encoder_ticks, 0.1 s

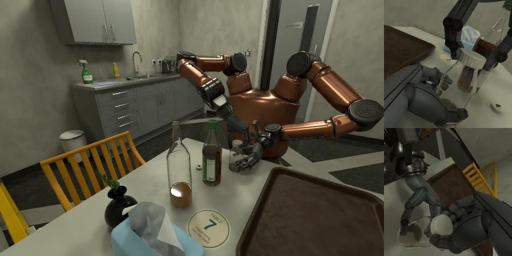R joints 25 75 55 93 -58 43 -45, 474 46 122, 0 0 -100, -6 100 0, 31, tips 12 16 104, 18 58 106, 3 60 105, -11 53 102. L joints 63 99 40 121 -35 -58 -5, 471 44 51, 53 -77 -34, -82 -57 0, 47, tips 12 -12 104, 18 -72 106, 4 -72 105, -11 -72 102. Torso joints 142. Camera 1037 244 426, -75 -54 -39, -58 82 -3
2331,2901,2675,3102,1387,2542,1531,31,12,16,104,18,58,106,3,60,105,-11,53,102,2765,3174,2507,3424,1652,1388,1997,47,12,-12,104,18,-72,106,4,-72,105,-11,-72,102,142

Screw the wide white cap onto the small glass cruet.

2289,2811,2563,3185,1326,2361,1788,15,14,30,102,17,51,104,3,56,104,-11,53,102,2765,3173,2508,3425,1654,1388,1997,33,13,-26,102,18,-64,105,4,-68,105,-11,-70,102,141
